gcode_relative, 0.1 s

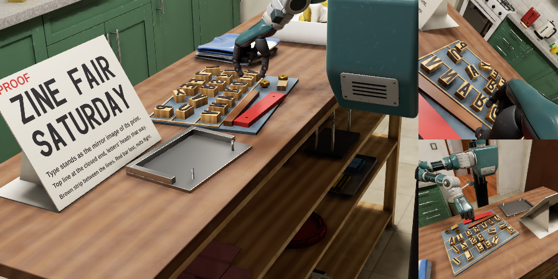R 448 -276 82, 0 0 -100, 98 21 0, 25, tips 15 19 125, 15 73 126, 6 43 74, -10 40 66, -21 39 60. Base. Camera -291 1236 664, 45 -79 -41, -88 -48 -5

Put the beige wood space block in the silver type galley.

G91 G1 X-6.5 Y-18.2 Z-4.1 A0.0 B-0.1 C0.4 S16.2
M100 (thumb) -1.0 -8.2 2.0
M100 (index) -1.0 9.2 2.0
M100 (middle) 0.0 0.0 1.0
M100 (ring) -1.0 0.0 2.0
M100 (little) 1.0 0.0 2.0
